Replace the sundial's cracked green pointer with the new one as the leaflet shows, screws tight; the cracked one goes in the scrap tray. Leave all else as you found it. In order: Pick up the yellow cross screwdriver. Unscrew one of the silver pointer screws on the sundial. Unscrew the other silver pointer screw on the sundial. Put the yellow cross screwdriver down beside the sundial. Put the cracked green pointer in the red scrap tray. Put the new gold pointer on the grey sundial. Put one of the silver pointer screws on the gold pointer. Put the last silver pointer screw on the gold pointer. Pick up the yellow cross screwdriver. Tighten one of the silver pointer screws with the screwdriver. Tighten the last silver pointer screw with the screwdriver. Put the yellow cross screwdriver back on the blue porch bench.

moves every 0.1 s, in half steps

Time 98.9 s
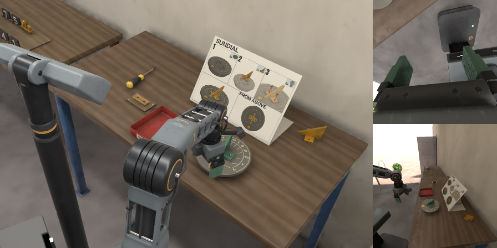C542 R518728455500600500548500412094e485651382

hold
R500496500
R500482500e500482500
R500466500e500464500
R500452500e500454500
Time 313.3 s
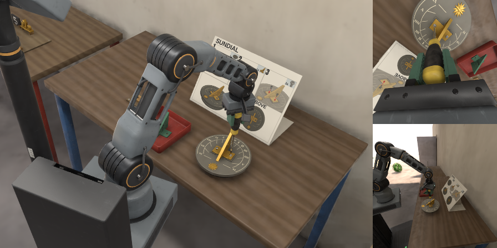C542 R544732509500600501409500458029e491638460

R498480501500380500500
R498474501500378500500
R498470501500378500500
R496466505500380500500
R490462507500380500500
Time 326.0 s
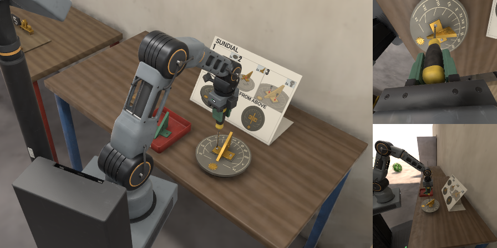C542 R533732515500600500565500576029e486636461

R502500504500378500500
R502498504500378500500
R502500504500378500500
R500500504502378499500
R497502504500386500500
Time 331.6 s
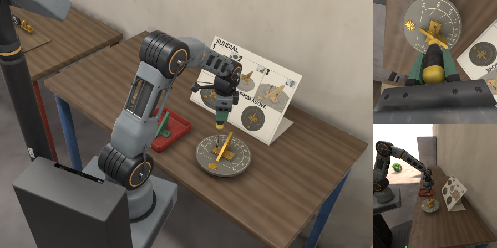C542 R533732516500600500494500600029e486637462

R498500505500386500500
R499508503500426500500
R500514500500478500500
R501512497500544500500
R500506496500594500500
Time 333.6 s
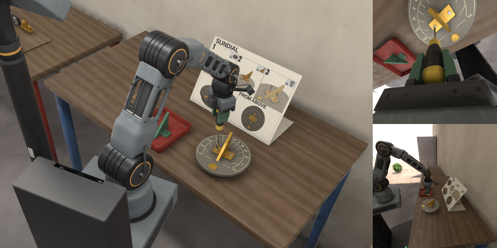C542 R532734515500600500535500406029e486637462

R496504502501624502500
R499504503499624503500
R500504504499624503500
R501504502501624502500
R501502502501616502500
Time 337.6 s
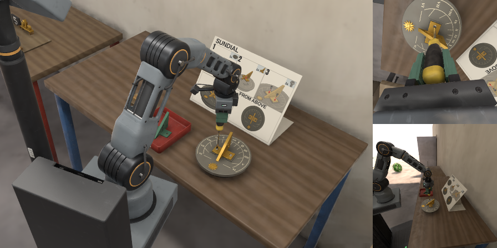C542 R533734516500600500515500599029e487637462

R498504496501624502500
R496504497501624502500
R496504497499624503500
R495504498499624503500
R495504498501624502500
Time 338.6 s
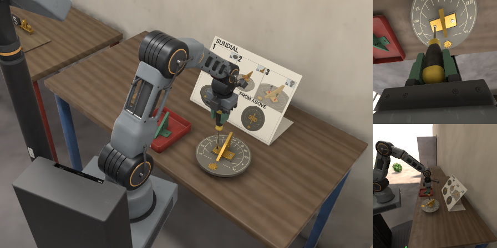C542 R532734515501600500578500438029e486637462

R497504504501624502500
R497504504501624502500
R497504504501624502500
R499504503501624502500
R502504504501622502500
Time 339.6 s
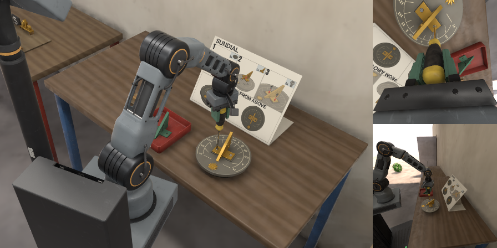C542 R532734516500600500413500451029e486637462

R496492497500408500500
R498498496500382500500
R498500496500378500500
R498498496500378500500
R498498496500378500500
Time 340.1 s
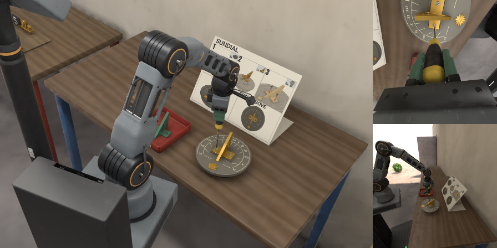C542 R531733515500600500491500400029e486636461

R501498497500378500500
R503500496500378500500
R504500498500378500500
R502500499500378500500
R504500498502378499500
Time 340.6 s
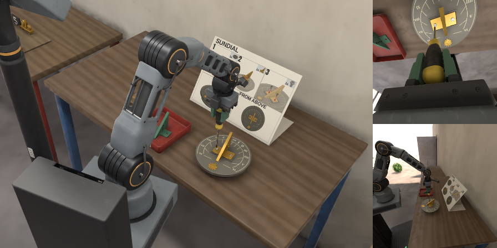C542 R531733515499600500585501447029e486636461

R504498498502378499500
R504498498500378500500
R504500500499378498500
R503502501499378498500
R503500501500378500500
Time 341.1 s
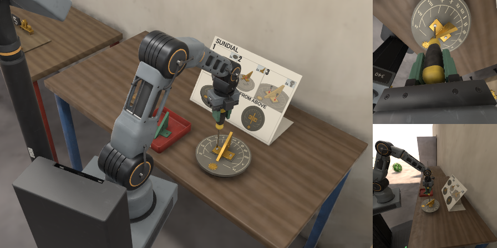C542 R532733515500600500591500541029e486636461

R502498504500378500500
R504498503500378500500
R502500504500378500500
R502500504500376500500
R499500503500378500500
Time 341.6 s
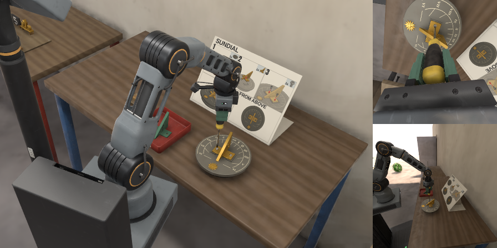C542 R533733516500600500505500600029e486637462

R499502503500386500500
R498510501500426500500
R498516501501478502500
R500512500501544502500
R501506497500594500500
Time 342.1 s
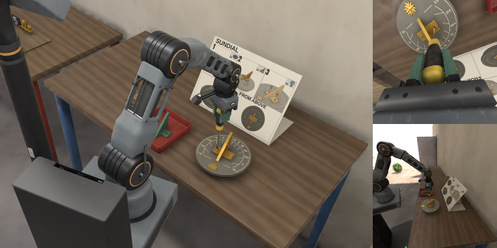C542 R533735516500600500446500584029e487637463

R500504496500618500500
R500504496500624500500
R500504496500624500500
R498504496498624501500
R498504496498624501500
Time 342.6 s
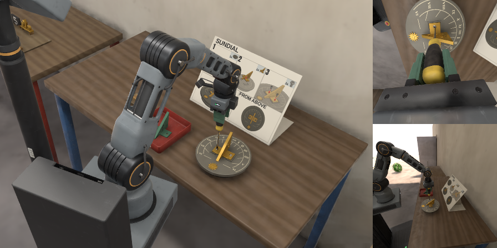C542 R533735515500600500546499589029e487637462

R496504497499626503500
R496504497501626502500
R495504498499624503500
R495504498499624503500
R494504501499624503500
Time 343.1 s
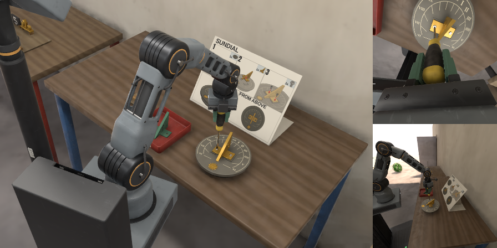C542 R532735515500600501599500488029e486637462

R494504501499624503500
R495504503499624503500
R495504503499624503500
R496504502501624502500
R499504503502624504500
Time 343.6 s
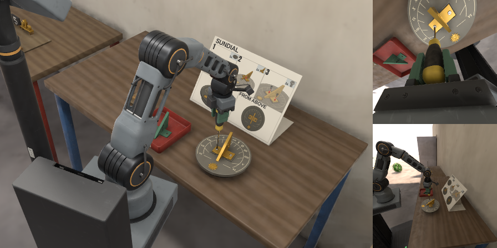C542 R531735515501600500535500406029e486637462

R499504503502624504500
R499504503501624502500
R499504503501624502500
R502504504501624502500
R502504504502618504500
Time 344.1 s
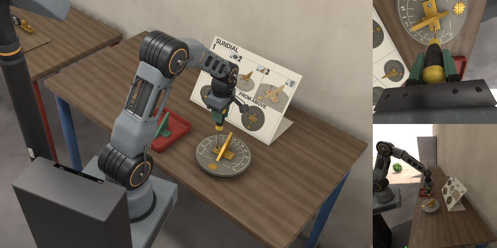C542 R531735516501600500432501426029e486637463

R501504502501576502500
R498504501501532502500
hold
hold
R498496501
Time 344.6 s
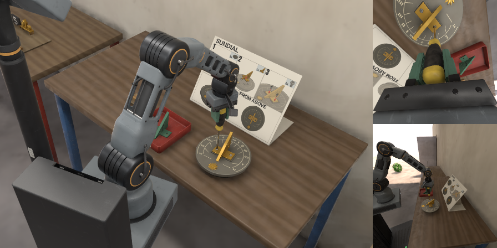C542 R532735516501600500412501453029e486637463

R498488501501492502500
R498488501501452502500
R499494498501406502500
R498498496500382500500
R498500496500378500500
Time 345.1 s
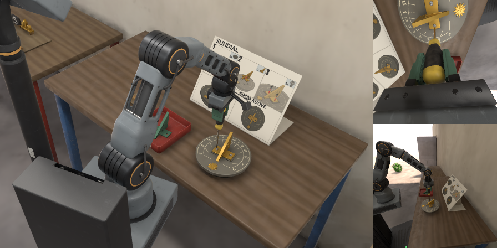C542 R531733516500600501459500409029e486637462

R498500496500378500500
R500500496500378500500
R502498495500378500500
R502498495499378498500
R503500496499378498500
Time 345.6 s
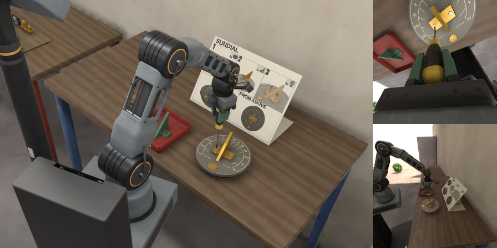C542 R531733515500600500563500422029e486636461

R501500497500378500500
R502500499500378500500
R504498498500378500500
R504500500500378500500
R503500501500378500500
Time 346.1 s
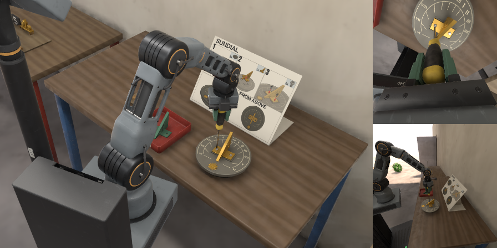C542 R532733515500600500598500520029e486636461

R504500503500378500500
R504500503500378500500
R504500503500378500500
R504500503502376499500
R502498504502376499500
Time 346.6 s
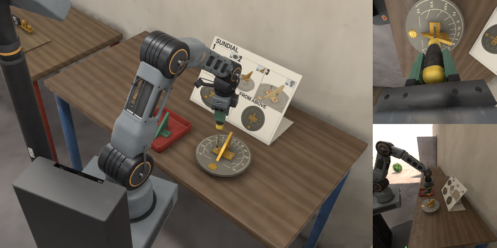C542 R533733516500600500526500597029e486637462

R499498503500378500500
R499498503500378500500
R499502503500386500500
R499508503500428500500
R499514503500478500500
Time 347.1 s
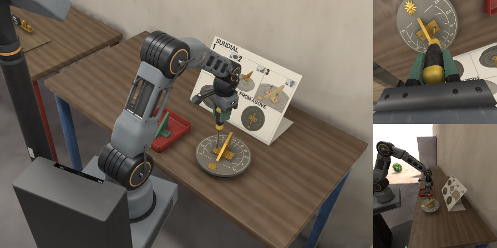C542 R533734516500600500443500582029e487637462

R500512500500542500500
R499508498500590500500
R500504496500614500500
R500504496501618502500
R499504494501620502500
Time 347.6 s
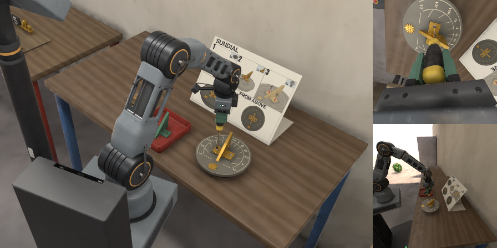C542 R533735516500600500522500598029e487637462

R497504495500620500500
R496504497498620501500
R498504496499620503500
R498504496499620503500
R496504497499620503500
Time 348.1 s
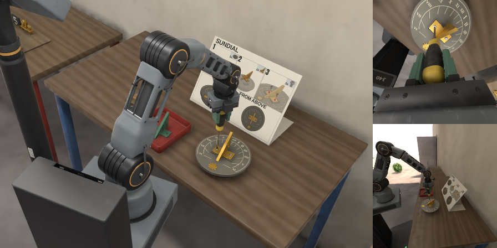C542 R532735515500600501596500528029e487637462

R495504498498620501500
R496504500499620503500
R496504500499618503500
R494504501499620503500
R495504503501620502500
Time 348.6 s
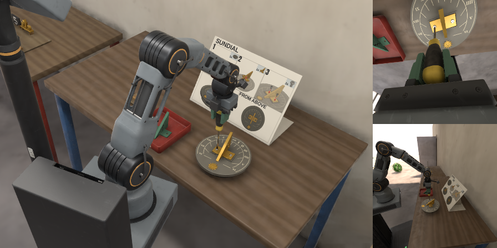C542 R532735515501600500571500430029e486637462

R496504502501620502500
R497504504499618503500
R497504504499618503500
R499504503501620502500
R499504503501614502500
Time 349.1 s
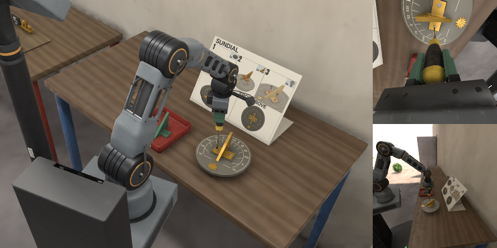C542 R531735516501600500485500401029e486637462

R500504500502574504500
R500504500501530502500
hold
R498504501
R498504501501510502500
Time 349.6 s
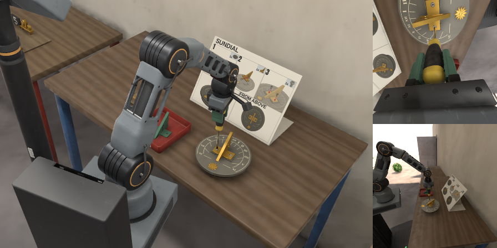C542 R531735516501600500455500411029e486637463

R498504501501536502500
R501504502501564502500
R501504502501578502500
R501506502501578502500
R501506502501554502500
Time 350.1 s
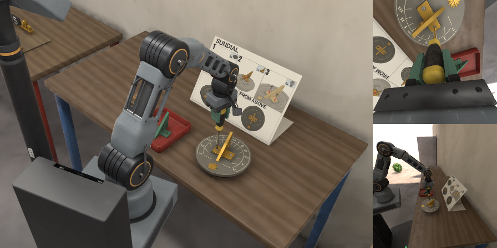C542 R531735516501600500420501440029e486637463

hold
hold
hold
R498506501501498502500
R498504501501490502500
R500494500501490502500
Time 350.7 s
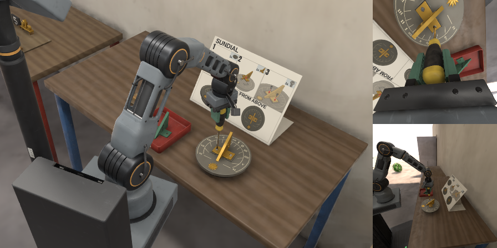C542 R532735516501600500417501445029e486637463

R499486503501494502500
R489478517
R475478538
R461476565
R450470582
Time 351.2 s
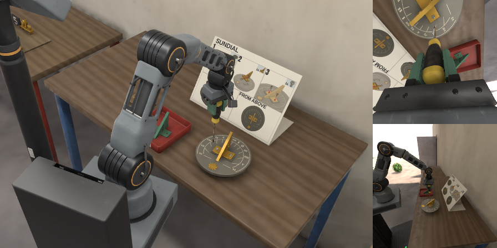C542 R527730524500600500418500442029e484637465

R444468587
R444470583
R453476567
R468484548
R485492523
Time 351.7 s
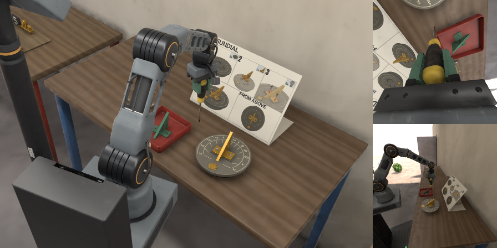C542 R515724542500600500418500442029e480640472

hold
hold
hold
hold
hold
B507500507
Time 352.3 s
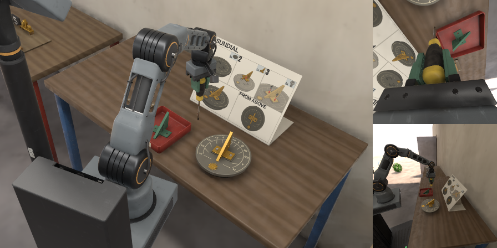C542 R514723543500600500418500442029e480640473

B520500520
R500500504 B534501536
R499502507 B546502549
R496500502500498500500 B555503559
B562504564
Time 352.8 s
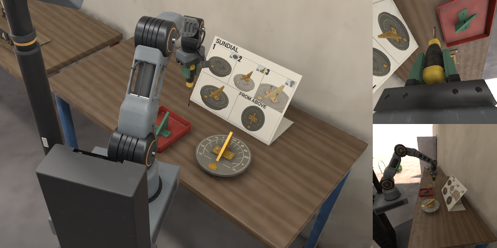C542 R504723563500600500425500434029e479640493

R499502503 B564504566
B563504563
B559503559
B551503551
B540502540
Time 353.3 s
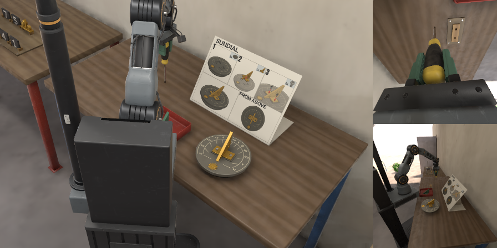C542 R476723604500600500444500417029e470640526

B526501526
R502496496 B512500510
R506498498
hold
hold
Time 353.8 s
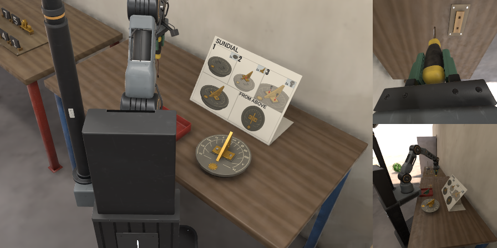C542 R471723611500600501448500414029e468640533

R498500500
hold
hold
hold
hold
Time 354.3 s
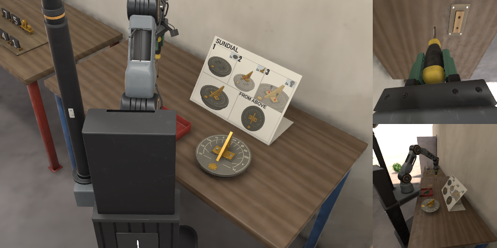C542 R470723611500600500448500414029e467640533

hold
R494512526506474496500
R486528555509442491500
R476548584513414485500
R471558598515398479500
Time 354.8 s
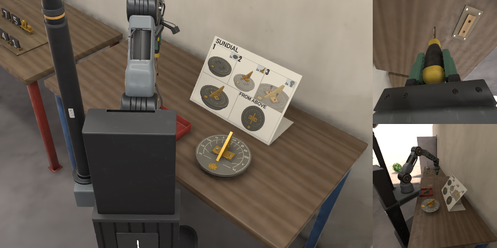C542 R467729621504600507482507402029e466646540

R469560606514388473500
R467558609512386467500
R471556606508392465500
R472554594506402466500
R472550556500428476500
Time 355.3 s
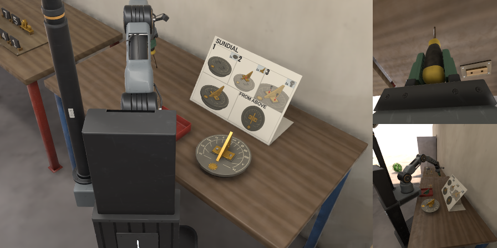C542 R460742645515596523566507425029e459666557

R471542510497460488500
R466540472494484498500
R462544450490494505500
R460560439483500511500
R462570439477500516500
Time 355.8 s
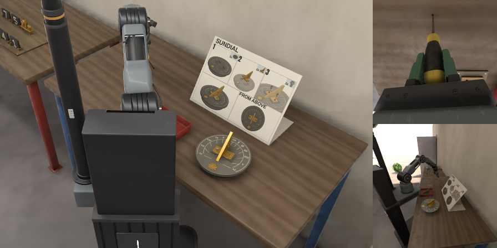C542 R452752643516595526584501446029e455666556

R470570446479502514500
R472574448479502514500
R475578454479500514500
R479578461481500513500
R484574471481500511500
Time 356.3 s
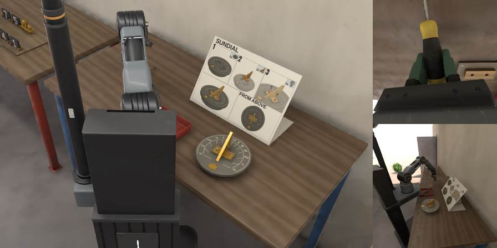C542 R444772630505599509584501445029e453672559

R486568479485500509500
R491554487489500509500
R495538490490500507500
R500518496492500505500
R500508498
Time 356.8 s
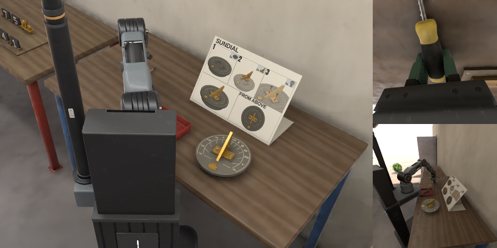C542 R442783627500600502584501445029e453679562

hold
hold
R500508498496500502516
hold
hold
hold
